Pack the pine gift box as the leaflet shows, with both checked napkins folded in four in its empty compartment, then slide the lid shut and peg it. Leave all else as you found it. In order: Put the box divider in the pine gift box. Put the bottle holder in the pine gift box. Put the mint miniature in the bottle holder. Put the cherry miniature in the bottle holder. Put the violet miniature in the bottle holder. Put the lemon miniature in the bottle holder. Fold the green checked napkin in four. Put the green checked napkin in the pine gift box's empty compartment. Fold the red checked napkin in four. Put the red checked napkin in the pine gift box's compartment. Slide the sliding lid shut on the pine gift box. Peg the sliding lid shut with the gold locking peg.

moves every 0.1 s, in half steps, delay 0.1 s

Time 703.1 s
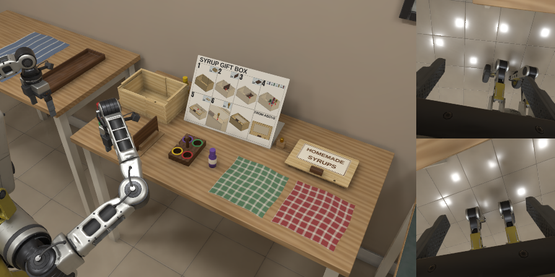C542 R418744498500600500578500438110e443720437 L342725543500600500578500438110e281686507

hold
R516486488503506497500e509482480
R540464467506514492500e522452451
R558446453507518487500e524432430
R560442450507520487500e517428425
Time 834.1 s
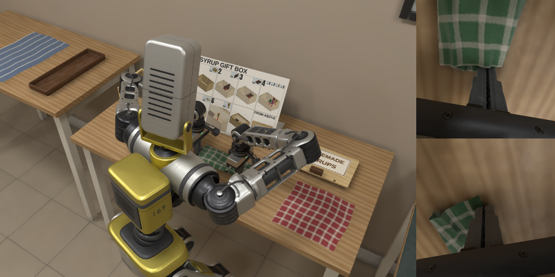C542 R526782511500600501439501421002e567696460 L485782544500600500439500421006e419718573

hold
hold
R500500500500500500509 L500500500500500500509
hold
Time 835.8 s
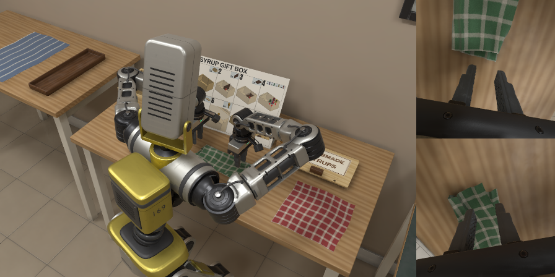C542 R527764511500600501439501421029e567687456 L485764544500600500439500421028e419712573

R500494500499500501504 L500494500500500500505
hold
R500500500 L500500500
hold
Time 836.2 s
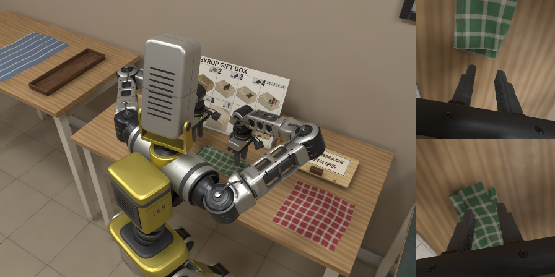C542 R526762511500600500439500421033e567685455 L485763544500600500439500421028e419711573

L500500500500500500505
L500500500500500500505
L500500500500500500505
R500500500500500500503 L500500500500500500497
hold
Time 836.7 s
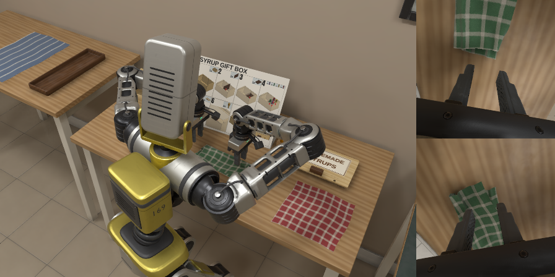C542 R526762511500600500439500421033e567685455 L485763544500600500439500421033e419711573

R500500500500500500494
hold
hold
R513524505500500500508
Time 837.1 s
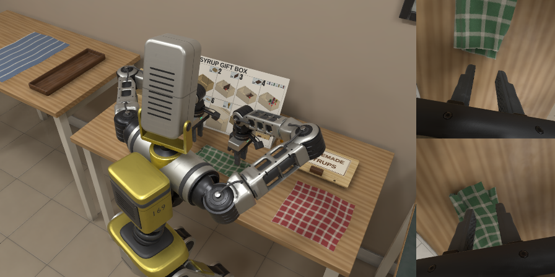C542 R526762511500600500439500421030e567685455 L485763544500600500439500421030e419711573

R525546512500500500515
R531556515
R529556513501500499507
R531558512
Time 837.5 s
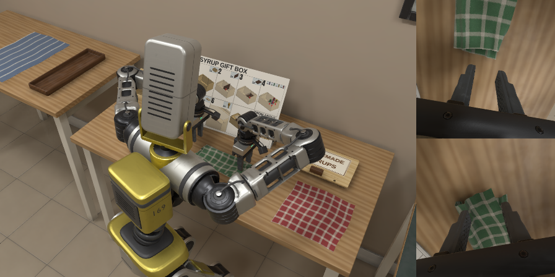C542 R532772514500600500439500421052e568690456 L485763544500600500439500421030e419711573

R529554511
R518540507500500500500
R506526503
R499520499
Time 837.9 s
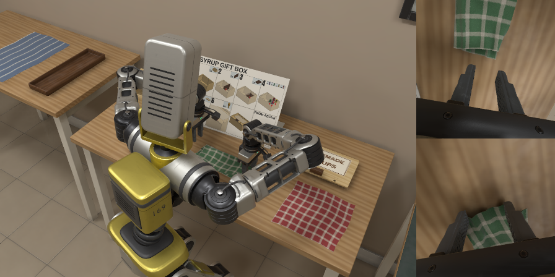C542 R537782515500600500439500421052e569697458 L485763544500600500439500421030e419711573

R499518499
R500510500
R500504500
hold
hold
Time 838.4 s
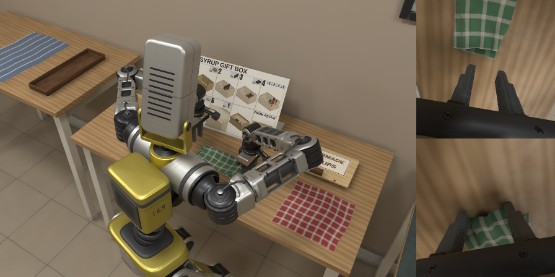C542 R536784515500600501439501421052e569699458 L485763544500600500439500421030e419711573

R499502499500500500505
R496502496500500500509
R496502493
R496504493497500500505
R497502494
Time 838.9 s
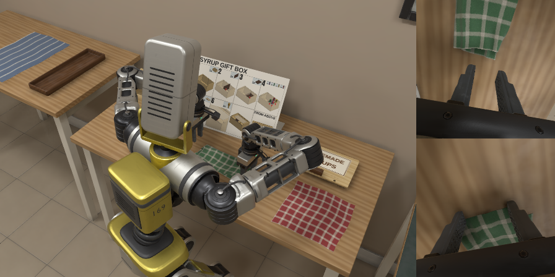C542 R536784515500600501439501421061e569699458 L485763544500600500439500421030e419711573

R497502494500500500504
R497502494
R497502494500500500505
R496504496
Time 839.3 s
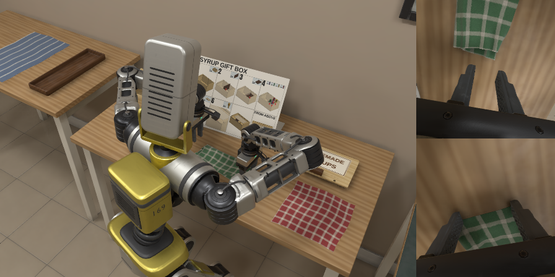C542 R535784514500600501439501421070e569699458 L485763544500600500439500421030e419711573

R496504496
hold
hold
hold
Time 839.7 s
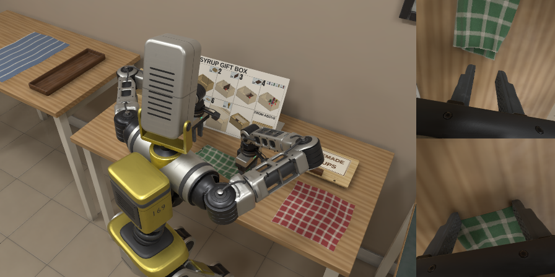C542 R535784513500600501439501421074e569699458 L485763544500600500439500421030e419711573

R499464496e499472493
R500428492
R515418478
R528432457 L500498500500498500500
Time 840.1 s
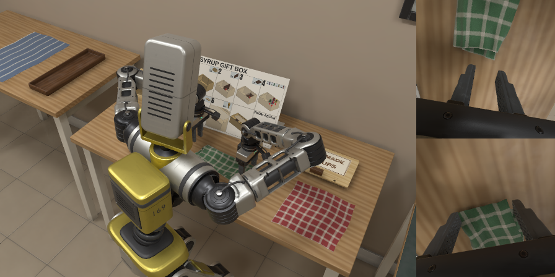C542 R535775512500600501439501421075e569693456 L485763544500600500439500421030e419711573

R537444440 L504486499500486500500
R538452430499500501503 L506474497500472500500
R541460427 L507468496500466500500
R544466427499498499490e513484410 L510470496500466500500
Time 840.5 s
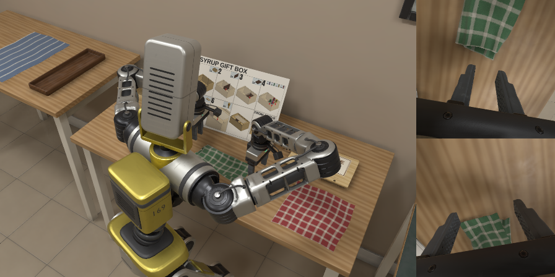C542 R543763499500600501439501421078e574687440 L486759544500600500451500413030e420710574

R545470426499494499500 L511472495500466500500
R548470429497490500495 L511476492500466500500
R550472430499490501500 L511484492500466500500e517484500
R551474432500490500494 L513492493500466500505
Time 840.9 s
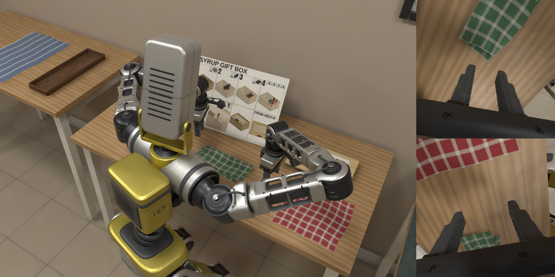C542 R553756483500600500443500418063e577685419 L488753542500600500475500403030e423707574

R552476428499490499500e491512409 L514496492499466501500
R555480428497490500496 L516498490499466501500
R551486432497490500500 L516500490500466500500
R545492437499492499500 L517500492500466500500
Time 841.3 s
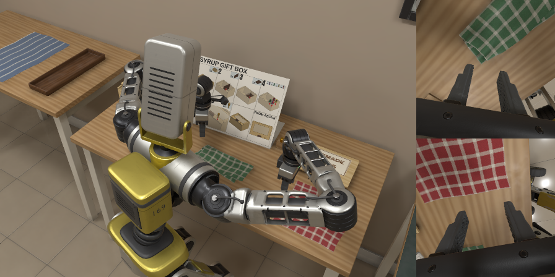C542 R565751467500600500449500414053e575689398 L491752540500600500501500400035e427705574

R539494446499494499500 L519500491500466500500
R533496457500496500500 L519500488500466500505
R519498476 L519500488500466500500
R506498492499498499503 L519498488500466500500
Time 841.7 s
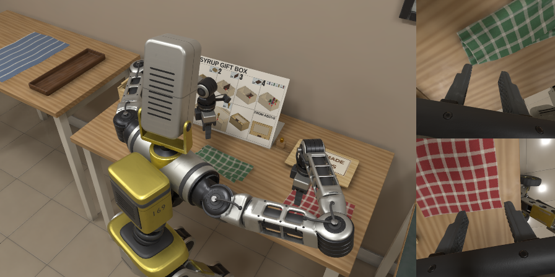C542 R572750457500600501453501412053e572695385 L495752538500600500526500404040e433705574

L520498486500466500500
R500500500500500500496 L523500486500466500500
L524500485501466499500
L524500485501466499503
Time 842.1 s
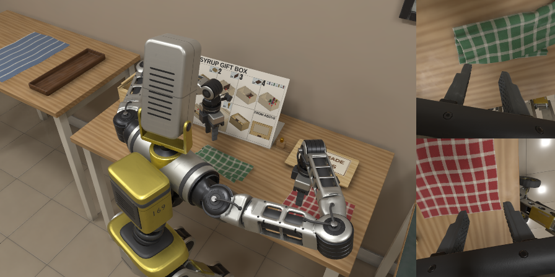C542 R573749456500600501454501411050e571696384 L500752535499600500551500414040e439704574

L527500485499466499500
L529500484499466499500
L527500482500466500500
L524500485500468500500
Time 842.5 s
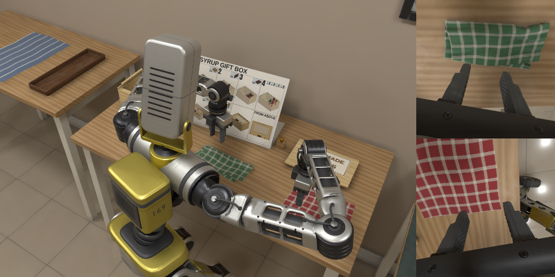C542 R573749456500600500454501411050e571696384 L506752532500600500571500430043e446704573

L514500492500480500500
L506500497500492500505
hold
hold
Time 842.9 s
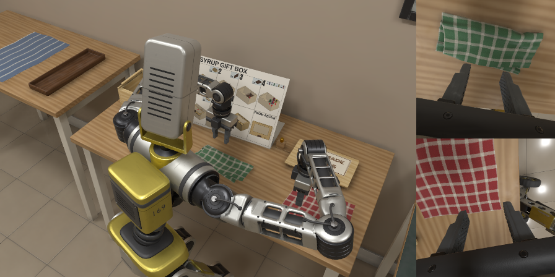C542 R573749456500600500454500411050e571696384 L509752530500600500580500440048e450703572

L500500500500502500497
hold
hold
L501536501
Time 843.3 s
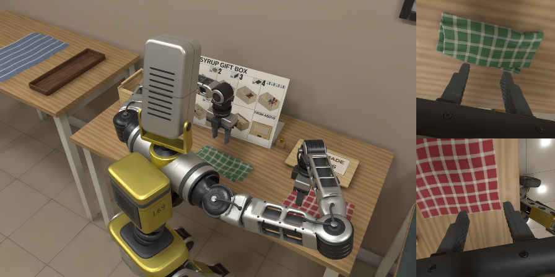C542 R573750456500600500454500411050e571696384 L509752530500600500579500439045e450703572

L504572502e500528503
L503586500
L503584500
L504586499
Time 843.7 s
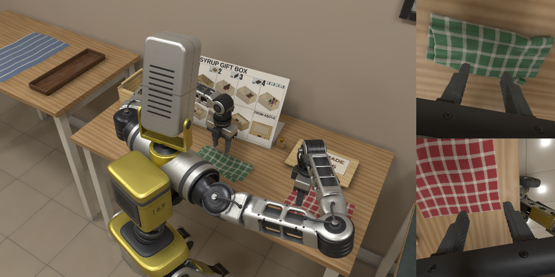C542 R573750456500600500454500411050e571694384 L509767530499600500579500439045e450708572

L506580500
L503560500
L500536500
L500524500
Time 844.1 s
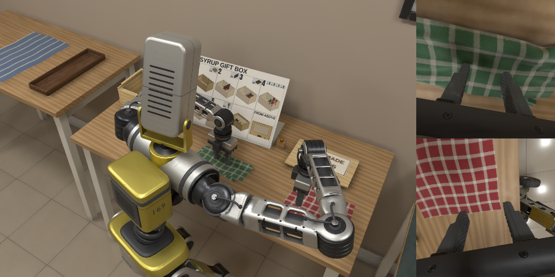C542 R573750456500600500454500411050e571695384 L510782530500600500579500439045e451717571

L500522500
hold
L500506500
hold
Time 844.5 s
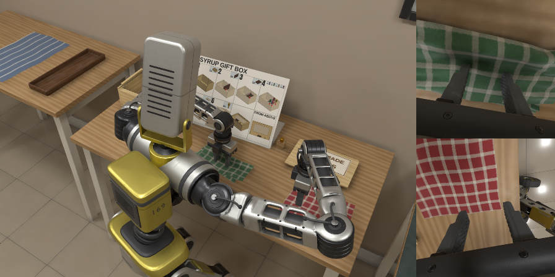C542 R573749456500600501454501411050e571695384 L510784530500600500579500439045e451719571

hold
hold
L500506500500500500493
hold
hold
L500506500500500500504
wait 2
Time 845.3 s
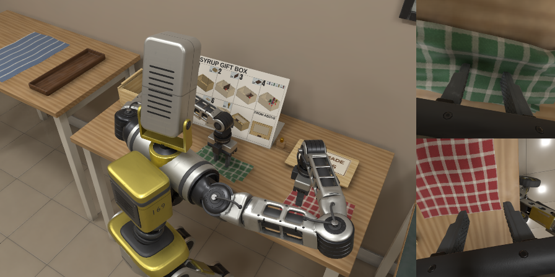C542 R573750456500600501454501411050e571695384 L510784530500600500579500439039e451719571

hold
hold
L499506501500500500494
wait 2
L499506499
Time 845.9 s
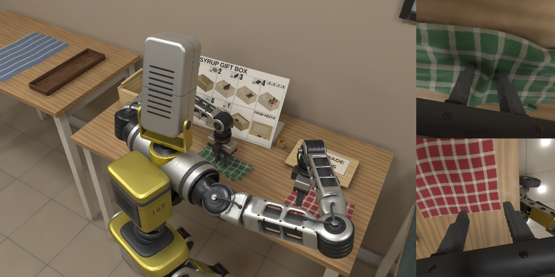C542 R573749456500600501454501411050e571695384 L510784530500600500579500439034e451719571

L499506499499500501494
hold
hold
hold
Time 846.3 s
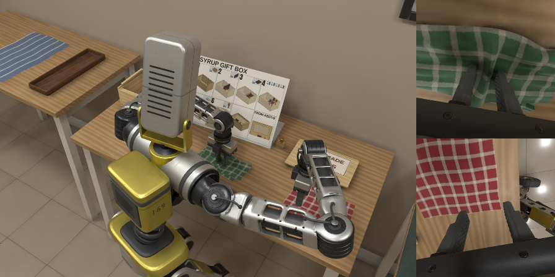C542 R573749456500600501454501411050e571695384 L510784530500600500579500439028e451719571

L500506500500500500494
hold
hold
hold
L497506500500500500494
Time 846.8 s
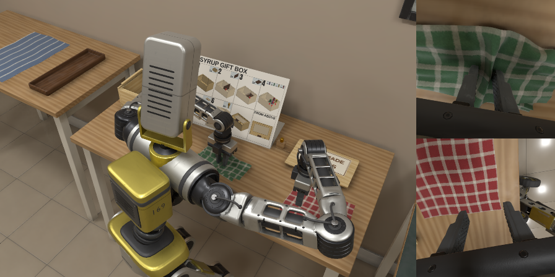C542 R573749456500600501454501411050e571695384 L510784530500600500579500439022e451719571

hold
hold
hold
L499506499499500501494
hold
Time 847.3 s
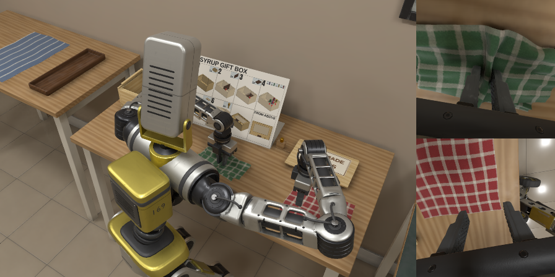C542 R573749456500600501454501411050e571695384 L510784530501600500579500439016e451719571

hold
hold
L500506500500500500497
hold
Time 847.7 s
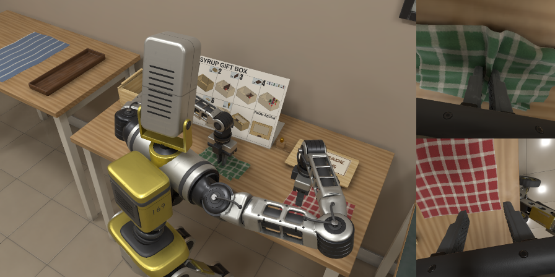C542 R573749456500600501454501411050e571695384 L510784530500600500579500439007e451719571

hold
hold
L497506500499500501495
hold
hold
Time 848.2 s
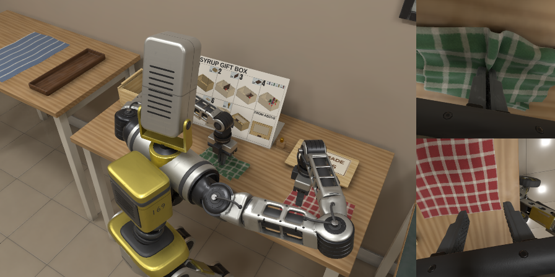C542 R573749456500600501454501411050e571695384 L510784530500600500579500439003e451719571

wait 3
Re500508503 L499496501
L499486501
L500476500
L500472500
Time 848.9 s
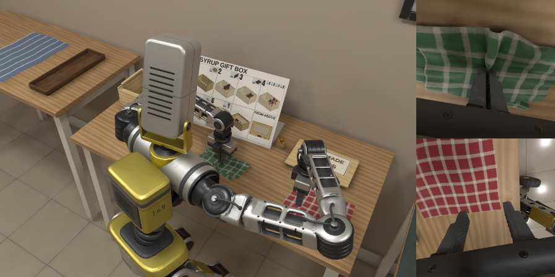C542 R573750456500600500454500411050e571696384 L510783530500600500579500439003e451719571

R500502500 L500476500
L500476500
L500470500
L500464500
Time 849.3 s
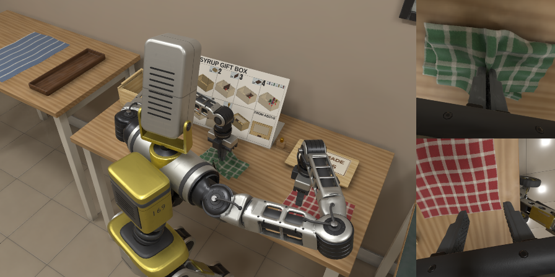C542 R573750456500600501454501411050e571696384 L510778530500600500579500439003e451717571

L500462500
L500462500
L499462499
L500462500
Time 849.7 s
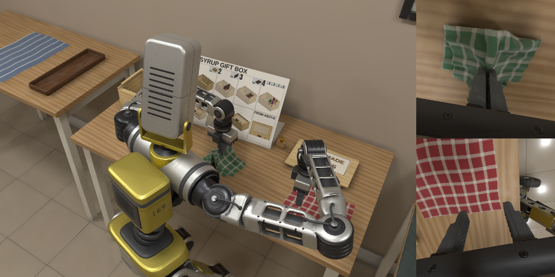C542 R573750456500600500454500411050e571696384 L510769530500600500579500439003e451713572

L500462500
L500462500
L500464500
L500464500
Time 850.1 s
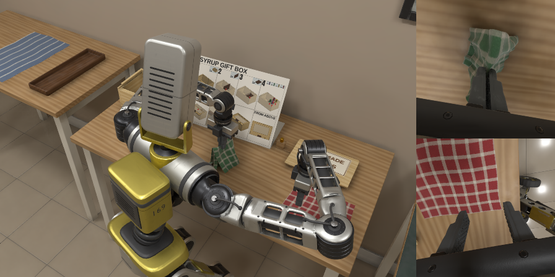C542 R573750456500600500454500411050e571696384 L510761530500600500579500439003e451709572

L500464500
L499464499
L493462501
L487460504e487474501
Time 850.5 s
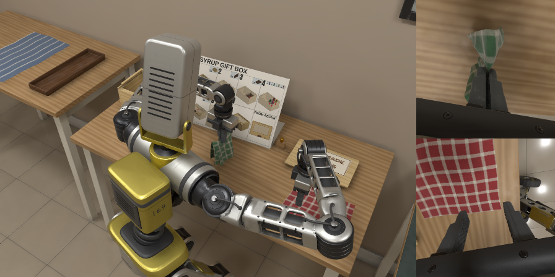C542 R573750456500600500454500411050e571696384 L510753530500600500579500439003e451706571

L484460507
L484464507
L490478504
L496492501
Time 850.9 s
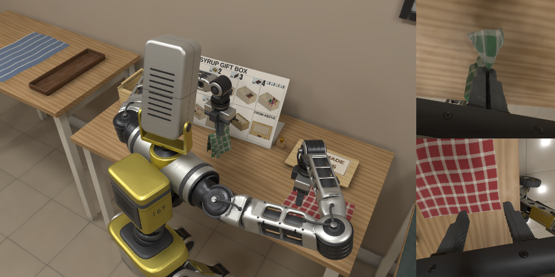C542 R573750456500600501454501411050e571696384 L507744531500600500579500439003e448701572

hold
hold
hold
hold
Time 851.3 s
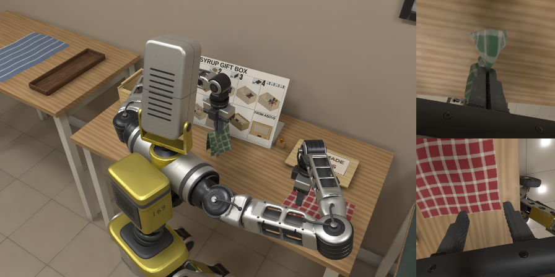C542 R573750456500600501454501411050e571696384 L506743531500600500579500439003e447700572

hold
hold
hold
hold
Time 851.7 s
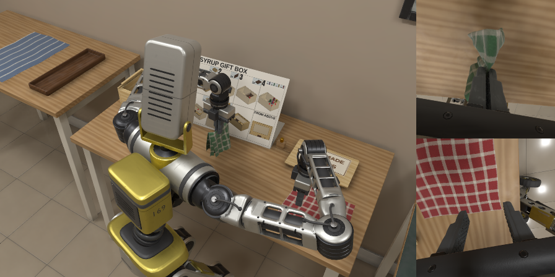C542 R573750456500600500454500411050e571696384 L506743531500600500579500439003e447700572

hold
hold
hold
hold
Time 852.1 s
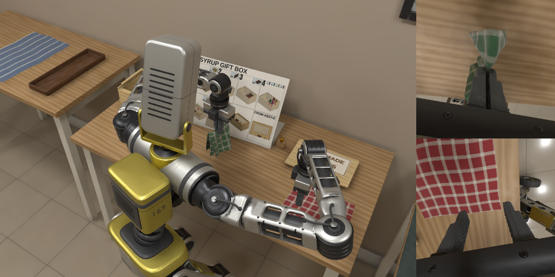C542 R573750456500600500454500411050e571696384 L506743531500600500579500439003e447700572

hold
hold
hold
hold
hold
